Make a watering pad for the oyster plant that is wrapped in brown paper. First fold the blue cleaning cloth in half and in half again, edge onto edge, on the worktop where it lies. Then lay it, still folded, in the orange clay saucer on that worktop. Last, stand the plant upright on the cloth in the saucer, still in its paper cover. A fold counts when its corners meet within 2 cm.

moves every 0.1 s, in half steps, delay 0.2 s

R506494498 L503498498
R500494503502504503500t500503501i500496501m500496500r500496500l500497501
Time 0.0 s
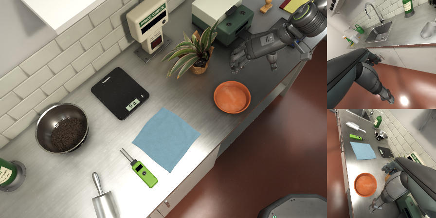C564 R559723392500600500400500502114t518487647i525624648m505625649r485625645l467623622e645612417 L477723185500600500600500498114t518513647i525376648m505376649r485375645l467377622e569717162

R491496502502506503500t500507501i500493501m500493500r500493500l500495503
R488502491500506500500t500510501i500491500m500490500r500490500l500493504
R486506485499504498500t500511500i500491500m500490500r500490500
R487508483499504498500t500510500i500490500m500489500r500490500l501494503 L502498499
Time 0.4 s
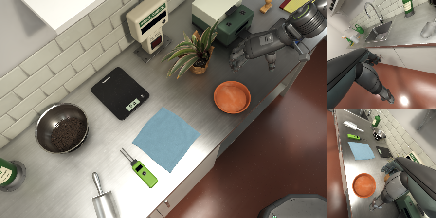C564 R558723393499600501400499505108t518493648i525618650m505619649r485619645l466619624e649618418 L477723184500600500600500498114t518513647i525376648m505376649r485375645l467377622e569717162

R483506485499506498500t500510500i500490500m500489500r500490500l500494502
R481506485500506500500t500510500i500489500m500489500r500489500l500493503
R479506486500506500500t500511500i500490500m500490500r500489500l500491502
R480508487500506500500t500510500i500490500m500490500r500489500l500490501
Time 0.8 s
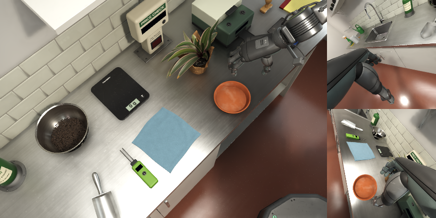C564 R555724391501600500400501508081t518506648i525605649m505605649r485606645l467610628e655638420 L477723185500600500600500498114t518513647i525376648m505376649r485375645l467377622e569717162

R473510485500510500500t500509500i500490500m500489500r500490500l500490500
R460516480500514500500t500509500i500489500m500489500r500489500l500491500
R447522473500518500500t500509500i500495500m500495500r500495500l500495500
R436526469500520500500t500502500i500496500m500496500r500496500l500495500
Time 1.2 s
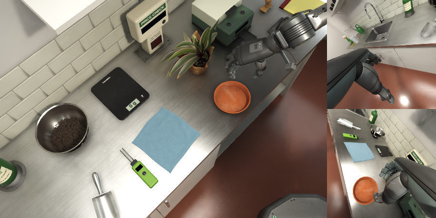C564 R550726389501600500401501513055t518518648i525591649m505591649r485592645l467597630e655655419 L477722185500600500600500498114t518513647i525376648m505376649r485375645l467377622e569717162

R428530465500522500500t500503500l500495500
R421532462500524500500t500504499i500496499
R414536457502526499500t500501500i500499500l500499500
R409538454502530499500t500501500l500499500
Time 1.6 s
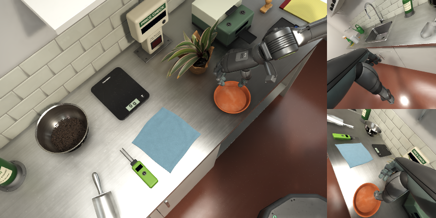C564 R538732384501600499403502525044t518524648i525586649m505586649r485587645l467590630e646684411 L477723185500600500600500498114t518513647i525376648m505376649r485375645l467377622e569717163

R405538452502530499500i500501500
R404540453502530499500
R403540456502530499500
R403540456502532499500
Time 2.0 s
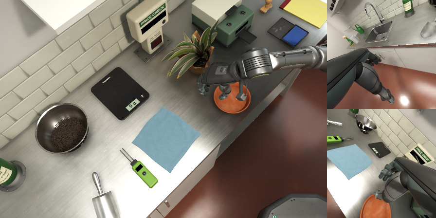C564 R522739376502600498409503541042t518526648i525585649m505586649r485586645l467589630e626710392 L477723185500600500600500498114t518513647i525376648m505376649r485375645l467377622e569717163

R403540456503532500500
R413538458503528500500
R443524471503518500500
R475510487
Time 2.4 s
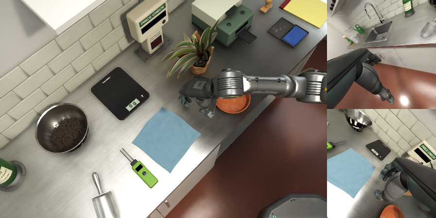C564 R504746368503600497418504558042t518526648i525585649m505586649r485586645l467589630e606722371 L477723185500600500600500498114t518513647i525376648m505376649r485375645l467377622e569717163

hold
R502498503
R502498503501502502500
hold
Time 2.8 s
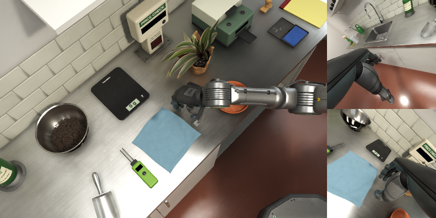C564 R499749366503600498422504562042t518526648i525585649m505586649r485586645l467589630e599724362 L477723184500600500600500498114t518513647i525376648m505376649r485375645l467377622e569717163

hold
R462512496t500502500i500499500m500498500r500498500l500498500
R425528494t500504500m500499500
R396540492t501509498i500497499m500498499
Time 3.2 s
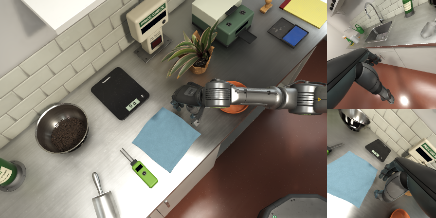C564 R499749366503600498422504563042t518526648i525585649m505585649r485586645l467588630e599724361 L477723184500600500600500498114t518513647i525376648m505376649r485375645l467377622e569717163

R389544490t500501500i500501500m500499500
R389542490t500497500i500500501
R391540490
R403536491i500499500
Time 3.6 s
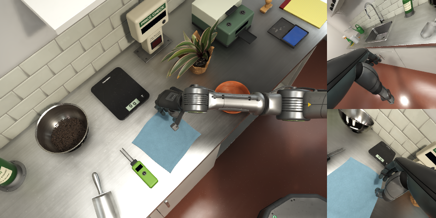C564 R481756365504600497422505563035t518531647i525584649m505583649r485584645l467587630e586720355 L477723185500600500600500498114t518513647i525376648m505376649r485375645l467377622e569717163

R418534492
R441532495
R462532496
R480532497
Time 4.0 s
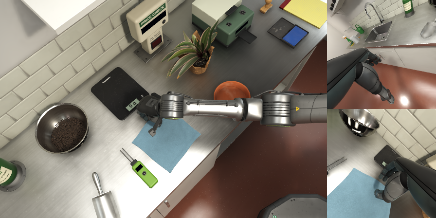C564 R464763364504600497422505563038t518527648i525583649m505583649r485584645l467587630e571711347 L477723185500600500600500498114t518513647i525376648m505376649r485375645l467377622e569717163

R494532499
R502528499
R503524500
hold
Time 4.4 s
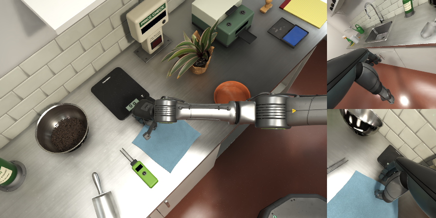C564 R460770364503600498422504563038t518527648i525584649m505583649r485584645l467587630e565707343 L477723184500600500600500498114t518513647i525376648m505376649r485375645l467377622e569718163

R504506499
Rt500501500m500501500
hold
hold
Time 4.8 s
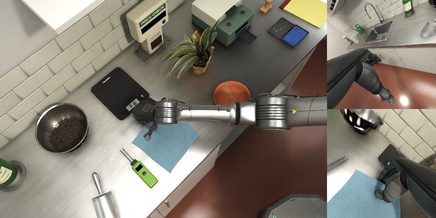C564 R459771364502600498422503563038t518527648i525583649m505583649r485584645l467587630e565707343 L477723184500600500600500498114t518513647i525376648m505376649r485375645l467377622e569717162

Rt500503500i500498500m500497500r500496500l500496500
R506504498t500505500i500497500m500495500r500495500l500495500
Rr500495500l500495500
Rt500504500i500496500m500495500r500495500l501495500
Rt500504500i500496500m500495500r500495500l501494500
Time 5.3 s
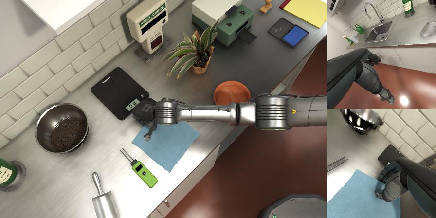C564 R459771364502600498422503563033t518530648i525582649m505580649r485580645l467583630e565708343 L477723184500600500600500498114t518513647i525376648m505376649r485375645l467377622e569717163

Rt500504500m500495500r500495500l500495500
Rt500504500i500496500m500495500r500495500l500495500
Rt500505500i500496500m500495500r500495500l500495500
Rt500505500i500496500m500495500r500495500l500495500
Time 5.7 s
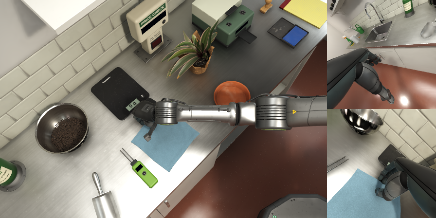C564 R459771364502600498422503563025t518533648i525578649m505574649r485574645l467576630e565708343 L477723184500600500600500498114t518513647i525376648m505376649r485375645l467377622e569717163

Rt500505500i500495500m500495500r500495500l500495500
Rt500505500i500495500m500495500r500495500l500495500
Rt501506500i500495500m500495500r500495500l500495500
Rt501506500i500495500m500495500r500495500l500494500
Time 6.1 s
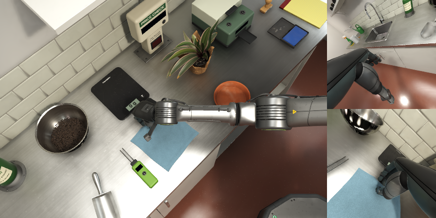C564 R459771363502600498422503563015t517538648i525573649m505568649r485568645l467570630e565708343 L477723184500600500600500498114t518513647i525376648m505376649r485375645l467377622e569717163

Rt501507500i500495500m500495500r500495500l500494500
Rt501502500i500494500m500494500r500494500l500494500
Rt501502499i500494500m500494499
Ri500493500m500494499
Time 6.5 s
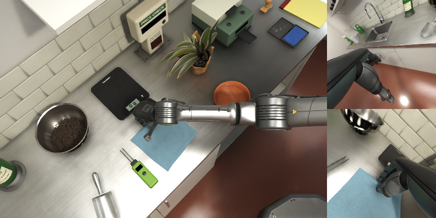C564 R460771363503600498422503563007t517540649i525568650m505563650r485561645l467562630e565708343 L477723184500600500600500498114t518513647i525376648m505376649r485375645l467377622e569717163

Ri500492499
Rt500506499i500494499m500498499
Rt501511498i500495498m500497498
Rt501514497i500495498m500496498
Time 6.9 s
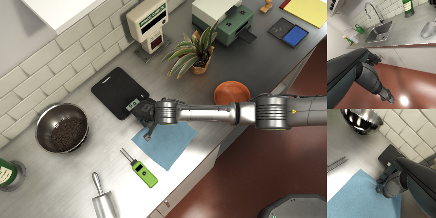C564 R459771364503600498422503563004t518539649i525562650m504559650r485558645l467559630e565707343 L477723184500600500600500498114t518513647i525376648m505376649r485375645l467377622e569717163

Rt501514496m501495498
Rt501515496i499495498
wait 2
R504500499509500511500t502524492i499490496m500492496
R506496498518500524500t504538484i499483492m501489494
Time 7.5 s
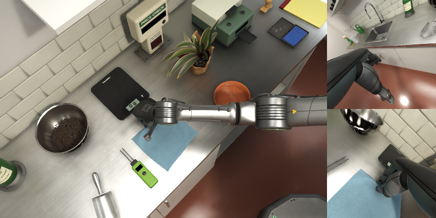C564 R459771364503600498422503563002t518540649i525559649m505559650r485558645l467559630e565707343 L477723184500600500600500498114t518513647i525376648m505376649r485375645l467377622e569717163

R508494497526500531500t506548477i498477489m501486492
R510492497527502532500
R509488496528502534500t507547477
R508488494527500535500i498475488
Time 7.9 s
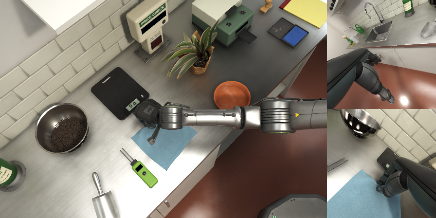C564 R459771364493600506423490562000t517542649i521559649m507559650r485558645l467559630e571714341 L477723184501600500600499498114t518513647i525376648m505376649r485375645l467377622e569717163

R511490491527500535500
R514492489527500535500
R519492488528500534500
R521492484528500534500
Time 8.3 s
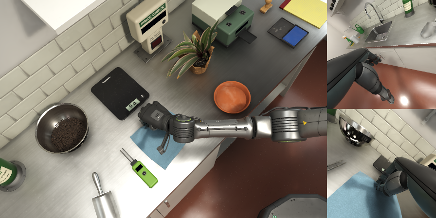C564 R459769364473594522427465559000t519544649i525561650m510561651r485558645l467559630e580723337 L477723184500600500600500498114t518513647i525376648m505376649r485375645l467377622e569717163

R522494483528500534500
R522496483527500535500
R521496484526500533500
R521498484526500531500
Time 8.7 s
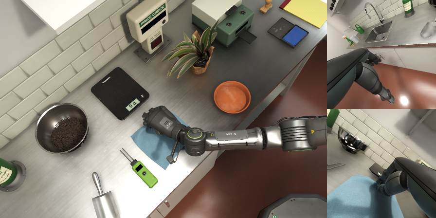C564 R462767362456582537437443552000t519544648i525562650m510562651r485558645l467559630e589730331 L477723184500600500600500498114t518513647i525376648m505376649r485375645l467377622e569717163

R515496486520498523500
hold
hold
R503498500
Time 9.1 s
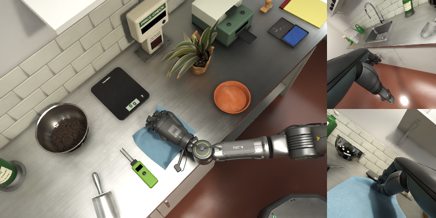C564 R464766360442567548448425542000t519545648i526562650m510562651r485558645l467559630e594733326 L477723184500600500600500498114t518513647i525376648m505376649r485375645l467377622e569717163

hold
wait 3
R506494501
hold
hold
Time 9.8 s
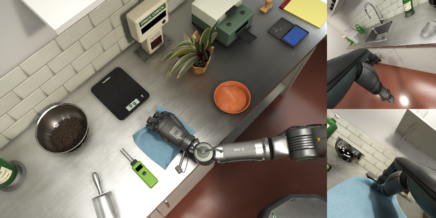C564 R464766360441565548450424540000t519545648i526562650m510562651r485558645l467559630e594733326 L477723184500600500600500498114t518513647i525376648m505376649r485375645l467377622e569717163

hold
R516492491502488506500
R531486481506476511500
R545484476507466512500
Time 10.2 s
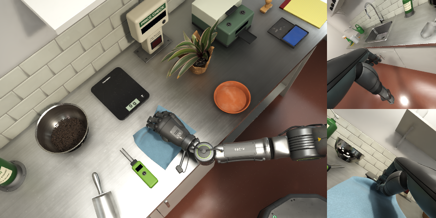C564 R464766360441565548450424540000t519545648i526562650m510562651r485558645l467559630e595733326 L477723184500600500600500498114t518513647i525376648m505376649r485375645l467377622e569717163

R548484474506464511500
R550486469502476503500
R550488464496488495500
R548490461493500488500
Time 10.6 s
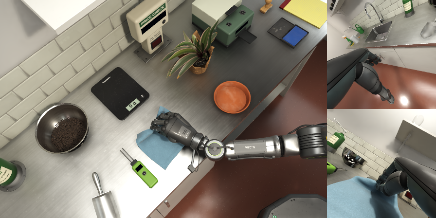C564 R470763356430559540448420529000t519545648i526562650m510562651r485558645l467559630e606738329 L477723184500600500600500498114t518513647i525376648m505376649r485375645l467377622e569717163

R546492462491506484500
R540498467488512481500
R535504470485518477500
R531506474484520472500
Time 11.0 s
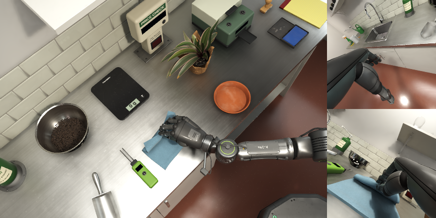C564 R478762350432564536443423530000t519545648i526562650m510562651r485558645l467559630e616741326 L477723184500600500600500498114t518513647i525376648m505376649r485375645l467377622e569717163

R526508475484520472500
R518506481490514480500
hold
hold
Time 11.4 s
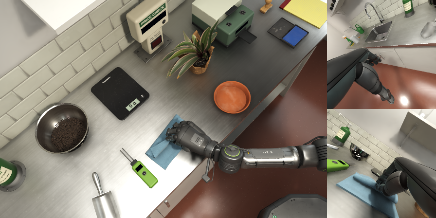C564 R484764345447577536437436543000t519545648i526562650m510562651r485558645l467559630e616742319 L477723184500600500600500498114t518513647i525376648m505376649r485375645l467377622e569717163

hold
hold
hold
hold
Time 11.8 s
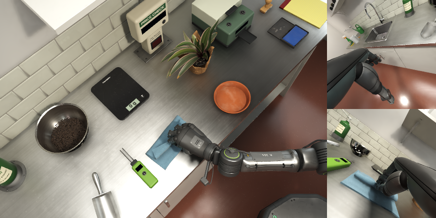C564 R485765343451580536435440547000t519545648i526562650m510562651r485558645l467559630e616742317 L477723184500600500600500498114t518513647i525376648m505376649r485375645l467377622e569717163

hold
hold
hold
hold
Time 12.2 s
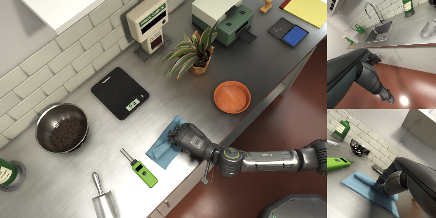C564 R485765343451580536435440547000t519545648i526562650m510562651r485558645l467559630e616742317 L477723184500600500600500498114t518513647i525376648m505376649r485375645l467377622e569717163

hold
hold
hold
R505502496491506489500
R508506491483510478500
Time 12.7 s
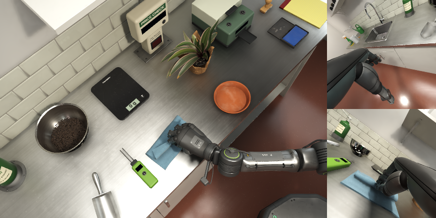C564 R485765343451580536435440547000t519545648i526562650m510562651r485558645l467559630e616742317 L477723184500600500600500498114t518513647i525376648m505376649r485375645l467377622e569717163

R507508490475510471500
R506508491473506468500
R502510496474502467500
R500510497476500468500
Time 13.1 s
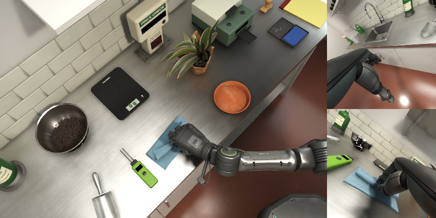C564 R487767342463588529431453556000t519544648i525562650m510562651r485558645l467559630e612741317 L477723184500600500600500498114t518513647i525376648m505376649r485375645l467377622e569717163

R500508500482500476500
hold
hold
hold
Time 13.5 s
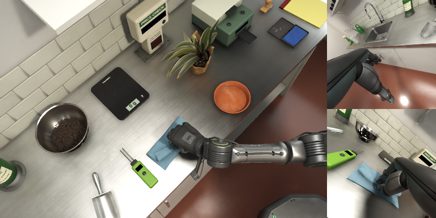C564 R487769341479596517425473561000t519544649i525562650m510562651r485558645l467559630e605738322 L477723184500600500600500498114t518513647i525376648m505376649r485375645l467377622e569717163

hold
R503496498499500498500t504540481i497478490m496485492r500502500l500502500
R503496498496500495500t501520491i499494496m495497495r499510501l499508500
R505496496495500494500t499497498i499511499m495512498r500517500l499516501
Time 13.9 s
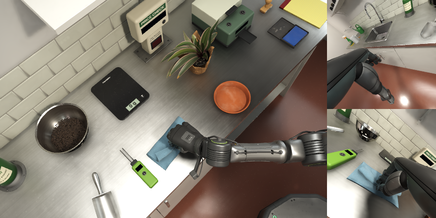C564 R487769341480597516425474561000t519544649i526562650m510562651r485558645l467559630e604738323 L477723184500600500600500498114t518513647i525376648m505376649r485375645l467377622e569717163

R506496498494500492500t498487499i499516499m496514499r500521501l500518500
R506496498494500492500t499483501i499516499m498517499r501512499l501511500
R506496498494500492500t499488502m499510500r500506499l501508499
R504496499492500493500t500497501i500503500m500504500
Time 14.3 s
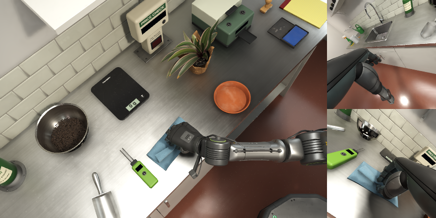C564 R488769340484598514424479562019t518538647i525575649m505574649r485578646l466577631e603737323 L477723184500600500600500498114t518513647i525376648m505376649r485375645l467377622e569717163

R504496499492500493500m500499500
R504494499494500492500i500498500
R505496496494500492500m500499500
R505494496494500492500
